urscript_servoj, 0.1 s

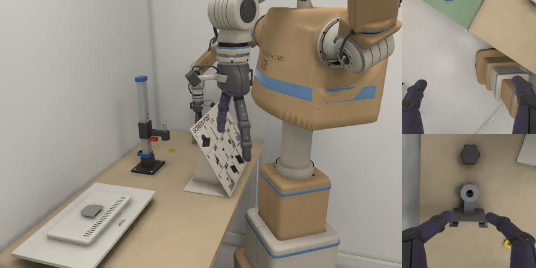R joints 30 78 -81 52 -42 19 5, 165 -695 843, 0 0 -100, 41 91 0, 50, tips 0 -34 146, 0 33 147. L joints -26 146 27 114 -55 38 -117, 351 347 1201, 0 0 -100, 0 -100 0, 126, tips 0 75 146, 0 -74 147. Torso joints 637. Base. Camera 558 925 1447, -23 -91 -36, -97 25 -3
servoj([0.5304, 1.3597, -1.4070, 0.9001, -0.7346, 0.3329, 0.0894]) # right
rq_move(153) # right
set_thumb([0.000, -0.034, 0.146]) # right
set_index([0.000, 0.033, 0.147]) # right
servoj([-0.4489, 2.5564, 0.4647, 1.9830, -0.9519, 0.6691, -2.0408]) # left
rq_move(0) # left
set_thumb([0.000, 0.075, 0.146]) # left
set_index([0.000, -0.074, 0.147]) # left
set_torso([0.637])
set_base([0.000, 0.000, 0.0000])

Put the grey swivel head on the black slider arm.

servoj([0.5239, 1.3152, -1.4165, 0.8335, -0.7214, 0.3520, 0.0766]) # right
rq_move(190) # right
set_thumb([0.000, -0.029, 0.145]) # right
set_index([0.000, 0.025, 0.146]) # right
set_base([0.000, 0.000, -0.0001])
